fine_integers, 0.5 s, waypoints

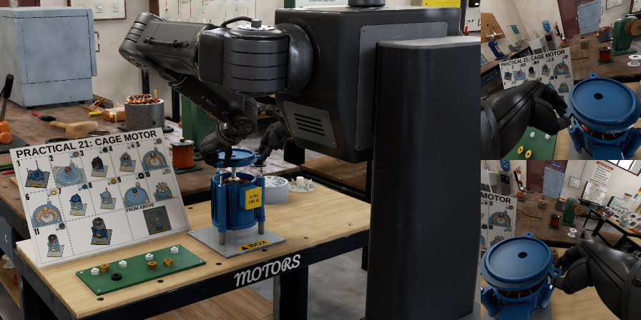R 555 -152 987, 25 36 -90, 89 -45 7, 12, tips 12 26 104, 19 53 106, 5 49 104, -9 36 47, -18 35 43. L 554 -21 987, 27 -35 -90, -87 -49 -7, 13, tips 12 -26 104, 19 -53 106, 5 -51 105, -9 -36 47, -18 -35 43. Base. Camera -714 757 1412, 80 -53 -27, -55 -83 -1
55496,-15183,98654,-24531,-15429,-6156,1200,1203,2643,10426,1868,5299,10603,453,4907,10446,-890,3611,4705,-1841,3538,4270,55410,-2054,98723,24958,-14841,6277,1323,1207,-2595,10387,1878,-5252,10575,519,-5103,10468,-865,-3572,4717,-1834,-3508,4308,0,0,0

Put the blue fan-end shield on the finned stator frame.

55512,-15174,97329,-24531,-15465,-6191,48,1122,5133,9336,1682,3365,9810,461,4104,10046,-861,3592,4692,-1810,3539,4266,55341,-2055,97328,24952,-14861,6295,21,1333,-5003,9387,1750,-3619,9962,476,-4032,9964,-891,-3499,4764,-1785,-3431,4288,-6,-10,-1
